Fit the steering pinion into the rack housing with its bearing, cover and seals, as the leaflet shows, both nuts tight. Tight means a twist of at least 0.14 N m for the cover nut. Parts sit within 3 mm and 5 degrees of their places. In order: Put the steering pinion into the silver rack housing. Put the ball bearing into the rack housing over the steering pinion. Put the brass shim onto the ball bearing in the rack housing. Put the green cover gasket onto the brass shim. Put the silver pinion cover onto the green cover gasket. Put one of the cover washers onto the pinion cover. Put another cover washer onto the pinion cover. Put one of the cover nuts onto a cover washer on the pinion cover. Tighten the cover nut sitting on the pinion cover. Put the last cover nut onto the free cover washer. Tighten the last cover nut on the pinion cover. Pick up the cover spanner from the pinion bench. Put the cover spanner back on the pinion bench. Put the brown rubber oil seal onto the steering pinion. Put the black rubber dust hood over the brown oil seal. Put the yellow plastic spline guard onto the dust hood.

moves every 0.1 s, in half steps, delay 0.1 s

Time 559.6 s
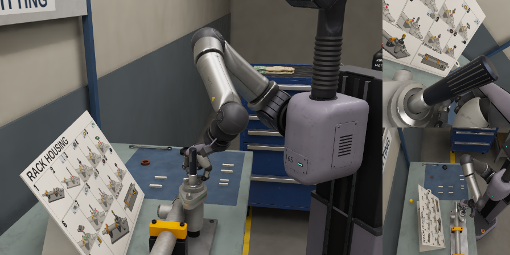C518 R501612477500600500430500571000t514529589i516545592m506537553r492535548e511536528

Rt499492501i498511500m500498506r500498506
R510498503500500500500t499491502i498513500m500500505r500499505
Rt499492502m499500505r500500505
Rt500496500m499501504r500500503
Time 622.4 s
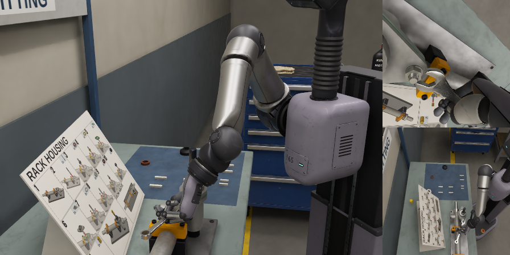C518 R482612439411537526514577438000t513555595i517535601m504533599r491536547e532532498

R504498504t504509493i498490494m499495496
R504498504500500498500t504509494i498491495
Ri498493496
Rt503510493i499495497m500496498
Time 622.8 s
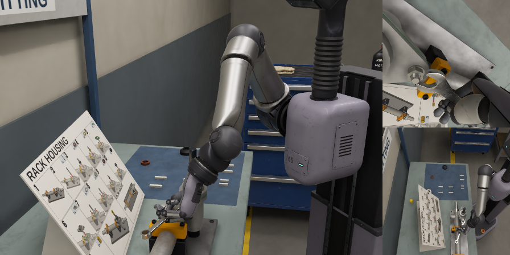C518 R482612440411537526514577438000t513556594i517533600m504532598r491536546e532532499

Rm500497499
hold
R502498498i498493496m500496497
R502496496
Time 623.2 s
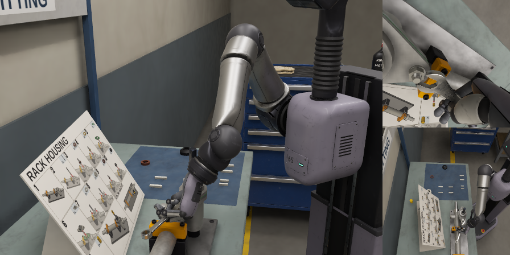C518 R483612440411538526515577438000t512557594i517534601m504533598r491536547e532532499

R502496496500500504500
R500496496501500506500i499495498
R500496496505498509500i499496498
R502494498505498510500i498495497m500496498e507504491
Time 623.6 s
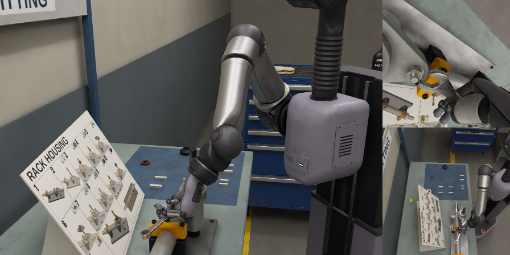C518 R483612440410536526513578439000t513557594i517533601m504532598r491536546e533532498

R504494498507498513500t504508494i498492496
R504494500507500515500i498493496e503504492
R504494498505500512500i498495497
R502496498503500510500e496504496
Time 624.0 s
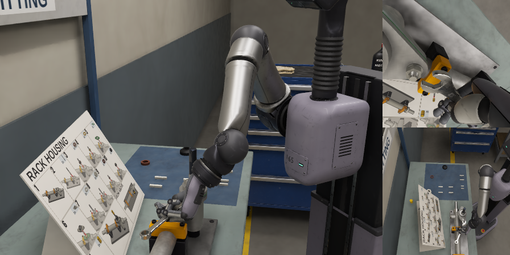C518 R483610439408528527508581442000t513558594i518533601m504532598r491536546e534532496

hold
Ri498494496
hold
hold
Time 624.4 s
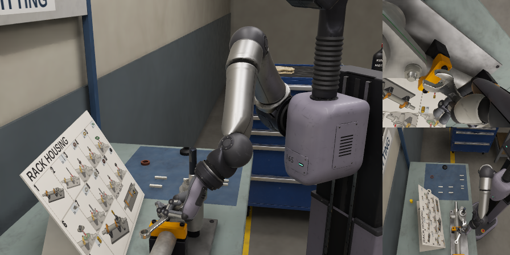C518 R483610439407523527504582443000t513558593i517532600m504532598r491536546e534533496

R502500502502498500500e493502505
R502500502502496502500
R500500502500492504500e487500509
R498500502499492506500
R498502502499492506500e483502511
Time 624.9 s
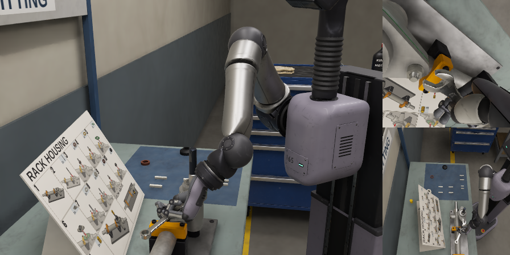C518 R483610439406522525505583444000t513558593i517532600m504532598r491536546e533533496

R500502502500492504500
R500502502500492504500e483502513
hold
R502500502500496502500e487502507
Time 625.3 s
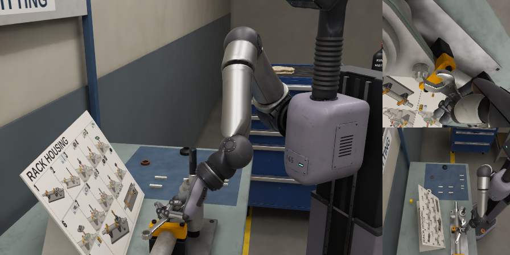C518 R482610439404519520505582444000t513558593i517532600m504532598r491536546e530533498

hold
hold
hold
hold
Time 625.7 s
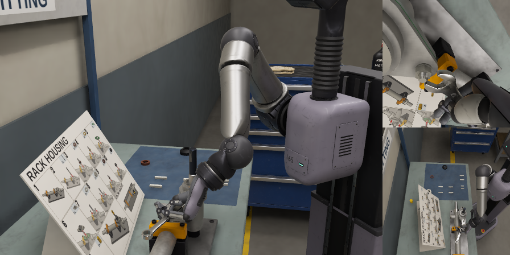C518 R482611440403518518505583444000t513558593i517532600m504532598r491536546e529534499

R500500500
R498502500498498502500
R498504500
R498504500498498502500e488506503
hold
R500502500
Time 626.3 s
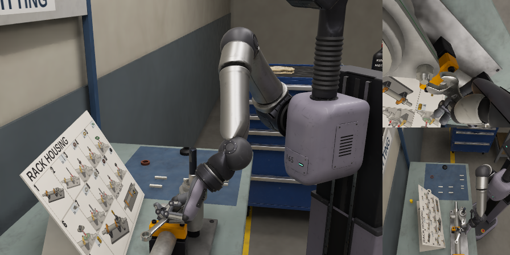C518 R481611439403518517505582443000t513558593i517532600m504531598r491536547e528534499

hold
hold
hold
hold
R500498500498498502500t503505497i499496498m500498500
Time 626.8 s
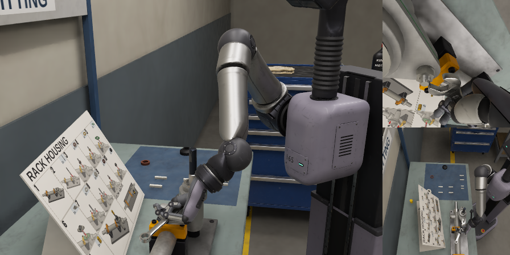C518 R481612439403518517505582443000t513558593i517532600m504531597r491536547e527534499

R500498500498496502500t502501500i500498499m500501501
R500500500498494502500t502498501i500499500m500502501
R498500500498494502500t502497502i501500500m500502501
Rt502496503i501500500m500503502
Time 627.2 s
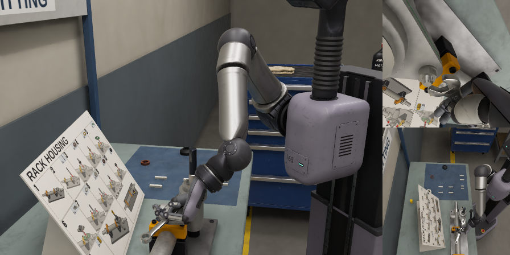C518 R481612439402517514506581442000t512557594i517534601m504533599r491536547e527534500

Rt501494504i500501501m500503503
Rm500503502
Rt501494504
Rt501493504m500503502
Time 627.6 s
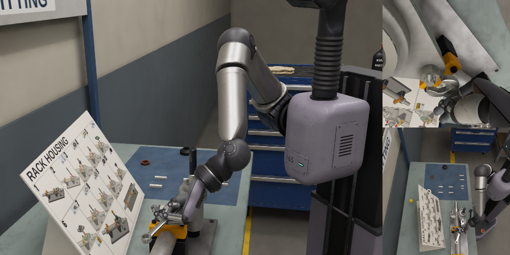C518 R481612439402517513506581442000t513556595i518536603m504533600r491536547e527534500

hold
hold
Rt501493504m500504502e494504503
R504500500e488506505
Re483508507
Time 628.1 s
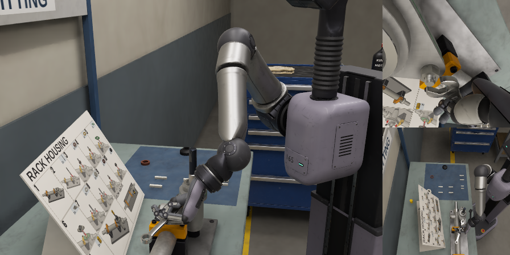C518 R481612439402516513506581442000t513556595i518536603m504533600r491536547e527534500

R504502502498500500500
Re488506505
Ri501500500
hold
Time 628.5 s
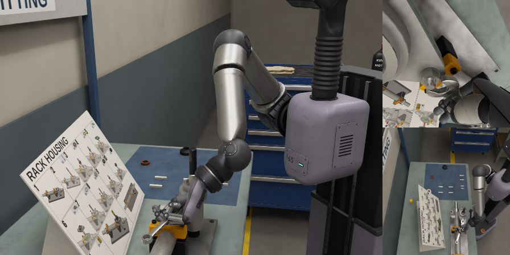C518 R481612440402517513506581441000t513556595i518536603m504533599r491536547e524535501

R502498500
Ri499500500
hold
Rt500493504
hold
R502498500500500502500
R504498500
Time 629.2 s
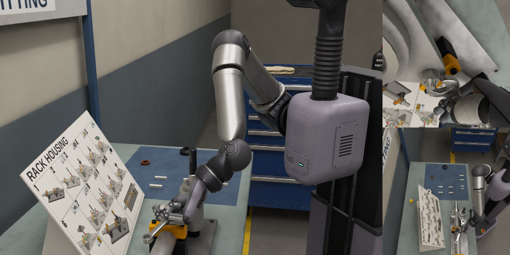C518 R481612440402517513506581441000t513555596i518537603m504534600r491536547e524535502

hold
R504498502
R502498504t500491505m501504503
R501498506t500488507i501502501m501506504
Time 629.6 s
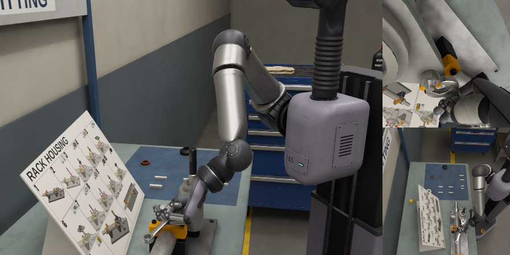C518 R481612440402516513505581441000t513555596i518537603m504534600r491536547e524535502

Rt500486507i501503501m501507504
R504498504t499488506i501502501m501507504r500500501
R504498504t500494503i500499500m500504502
Rt500497502m500503502r501500500
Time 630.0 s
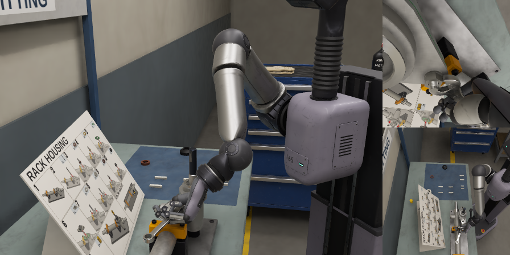C518 R482612441402516513505581441000t513550599i519538603m505536601r491536547e524535502

Rt500499501m500502502r500500499
Rt501501499i499498499m500500501
Rt501500500m500501501
Rt501501499m500501500
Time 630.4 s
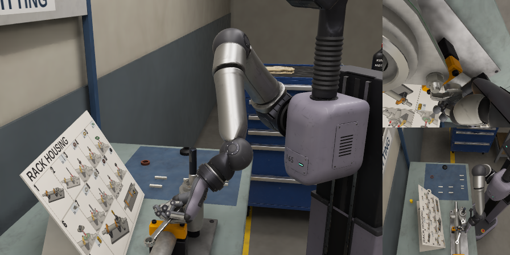C518 R482612441402516513505581441000t513548600i519538604m504536602r491536547e524535502

Rt501502499m500501500
hold
hold
Rm500500501
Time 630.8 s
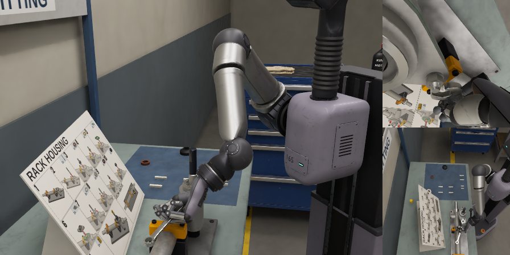C518 R482612441402516513505581441000t513548600i519537604m504536601r491536547e524535502

hold
hold
hold
hold
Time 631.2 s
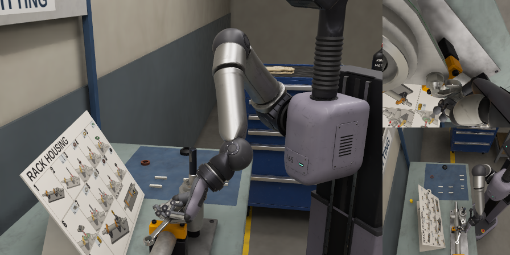C518 R482612441402516513505581441000t513548600i519537604m504536602r491536547e524535502

hold
hold
hold
hold
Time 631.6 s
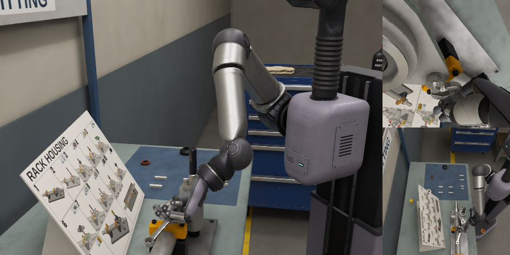C518 R482612441402516513505581441000t513548600i519537604m504536602r491536547e524535502

hold
hold
hold
hold
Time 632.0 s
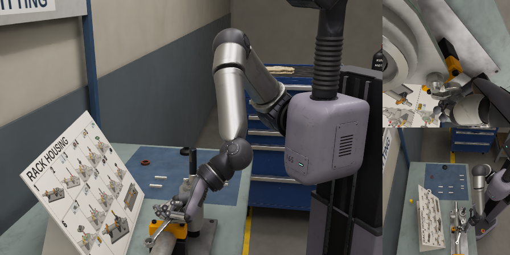C518 R482612441402516513505581441000t513548600i519537604m504536602r491536547e524535502

hold
hold
hold
hold
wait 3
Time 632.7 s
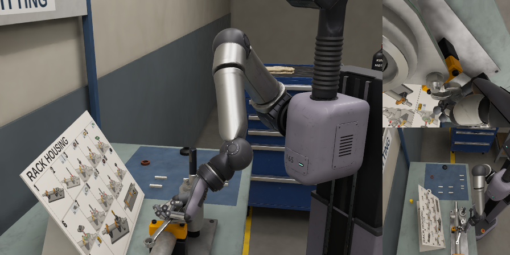C518 R482612441402516513505581441000t513548600i519537604m504536602r491536547e524535502

hold
hold
hold
hold
hold
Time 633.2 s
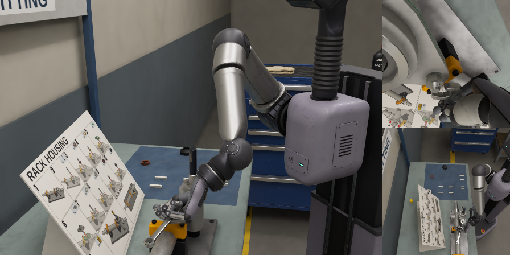C518 R482612441402516513505581441000t513548600i519537604m504536602r491536547e524535502

hold
hold
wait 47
R502496500498500500500
R502494500498500502500
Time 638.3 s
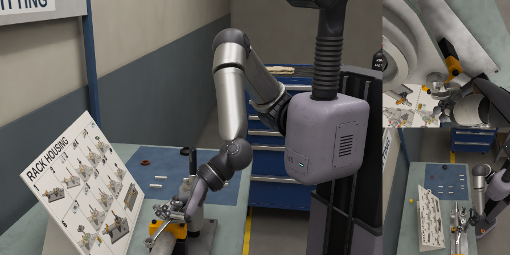C518 R482612441402516513505581441000t513548600i519537604m504536602r491536547e524535502

R502492502498502504500
R502492504498502504500
R503492506498504504500e493502505
R503494506496504504500e485506511
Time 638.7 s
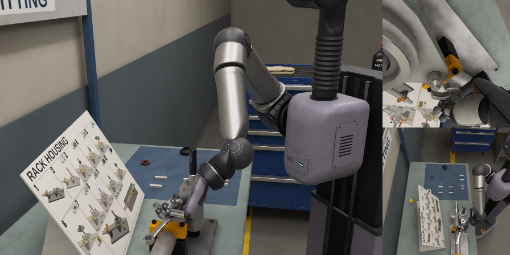C518 R482611442402514513503580440000t513548600i519537604m504536602r491536547e525534503

R503496508498502504500
R503498508e487504511
hold
hold
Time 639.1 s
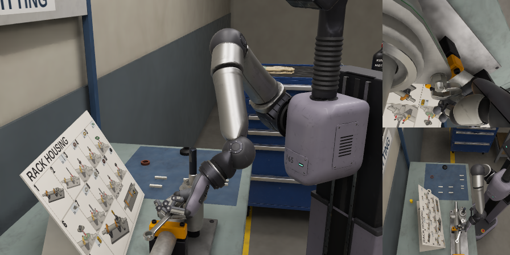C518 R482610443402512514501579439000t513548600i519537604m504536602r491536547e523535504

hold
hold
hold
hold
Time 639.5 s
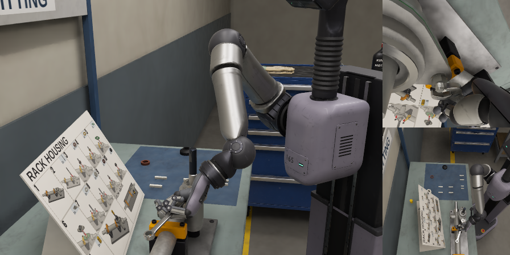C518 R482610443402512514501579439000t513548600i519537604m504536602r491536547e522535505

hold
hold
hold
hold
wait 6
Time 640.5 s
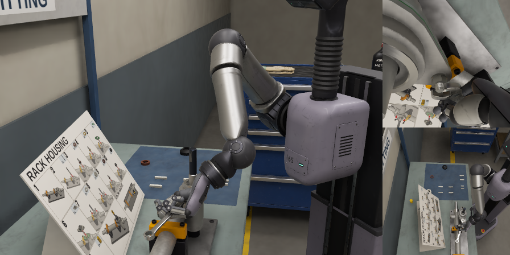C518 R482610443402512514501579439000t513548600i519537604m504536602r491536547e522535505

hold
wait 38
R502498502500502500500e492504503
R504500504500504502500e486508505
hold
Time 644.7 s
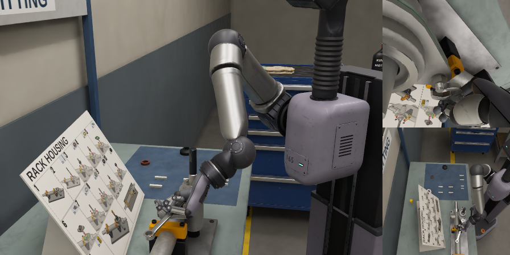C518 R482610443402512515500579439000t513548600i519537604m504536602r491536547e522535505

R504502502e488510505
hold
R504502502
R502502502
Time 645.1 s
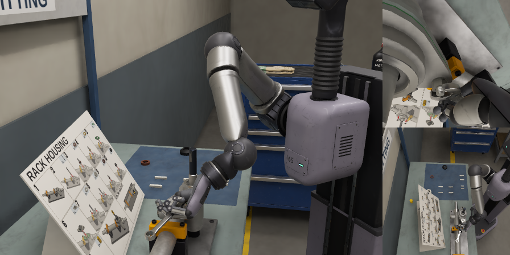C518 R483611444402512516499579439000t513548600i519537604m504536602r491536547e519537506

Re490506503
R500502500
hold
hold
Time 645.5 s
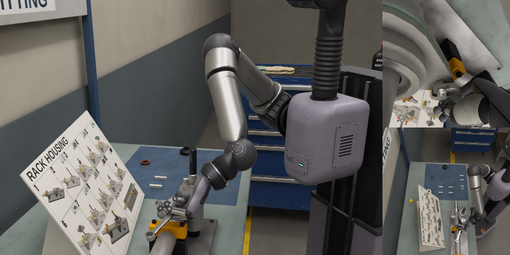C518 R483611444402512516499579439000t513548600i519537604m504536602r491536547e518538506

hold
hold
hold
hold
hold
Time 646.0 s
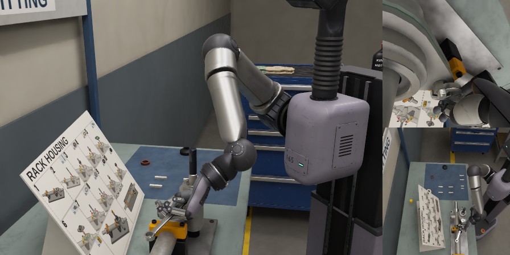C518 R483611444402512516499579439000t513548600i519537604m504536602r491536547e518538506

hold
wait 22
R502498500498500500500e493504505
R502498502e485510511
R502498504496500502500e477514514
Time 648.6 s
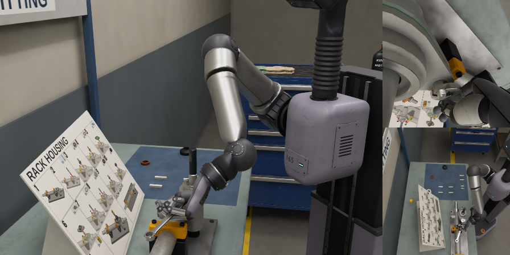C518 R483611444402512516499579438000t513548600i519537604m504536602r491536547e517538506

R502498504e477516514
R502498504e479516512
R502498504498500502500
Re487508507
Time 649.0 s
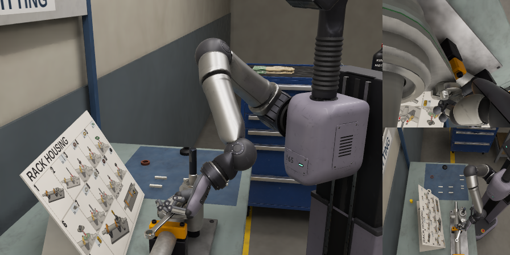C518 R483611445402511516499578437000t513548600i519537604m504536602r491536547e513541508

hold
hold
hold
hold
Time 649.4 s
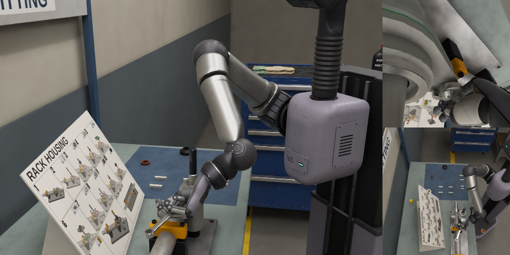C518 R483611445402511516498577436000t513548600i519537604m504536602r491536547e512542509

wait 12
R502500502500504500500
R502500504500508498500
R499500506500512498500e492512497
R497500506500514498500
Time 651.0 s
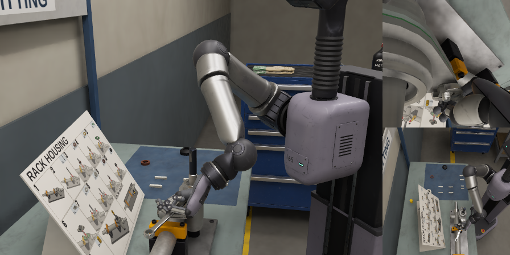C518 R483611446402511519497577437000t513548600i519537604m504536602r491536547e512542509

R495500508500514500500e486520499
R497498506500514500500
R499498506500512500500e486520499
R499498506500514500500
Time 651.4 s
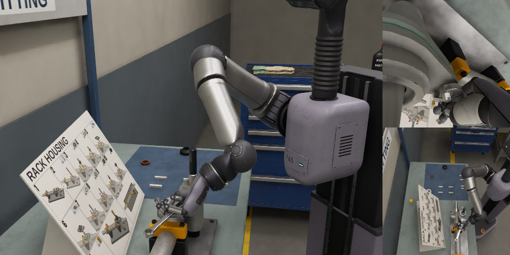C518 R482611447405512527492577437000t513548600i519537604m504536602r491536547e510545508

R497500506500514500500e486522497
R497500506500514500500e486524497
R497500506500512502500
R497498506500512502500e490518497
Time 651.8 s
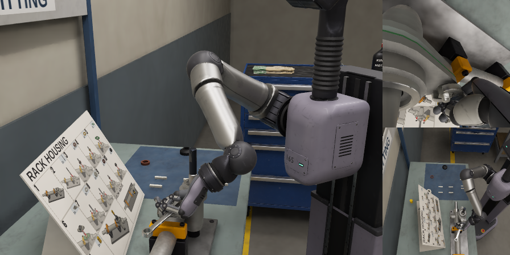C518 R482612448407512535486577438000t513548600i519537604m504536602r491536547e508549508

hold
hold
hold
hold
hold
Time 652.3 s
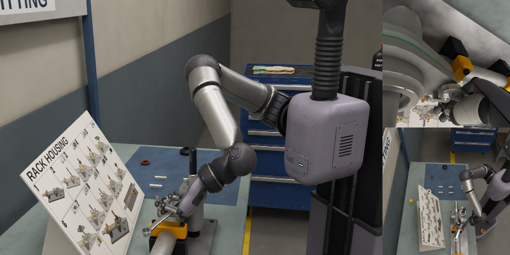C518 R481611449409511539483577439000t513548600i519537604m504536602r491536547e507551507

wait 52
R498498502500504500500
R498498504500506500500e494510501
R495500506500508500500
R495500506498508500500e490516503
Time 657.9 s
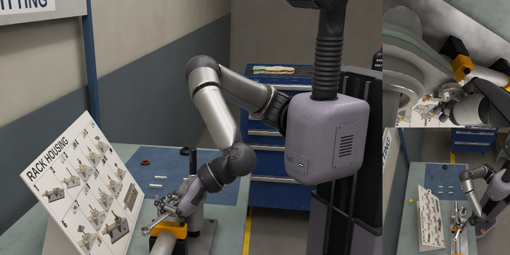C518 R481611449410511541482577439000t513548600i519537604m504536602r491536546e506551507

R495498506498508500500
R497498506500508500500e492514501
R497500506500508500500
R496500504500508500500
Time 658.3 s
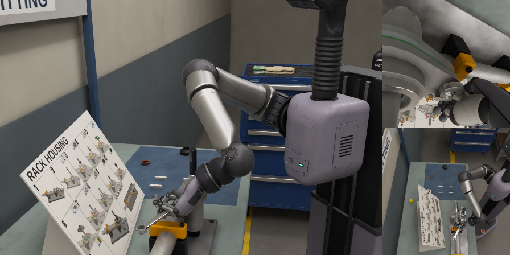C518 R481611451412511546479577440000t513548600i519537604m504536602r491536546e505554507

R496500504500506500500
hold
hold
R500498500
hold
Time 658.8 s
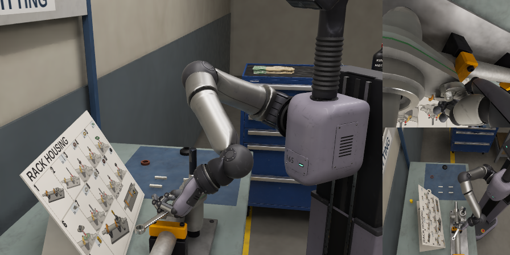C518 R480612451413511548477577441000t513548600i519537604m504536602r491536546e505555507

hold
hold
hold
hold
hold
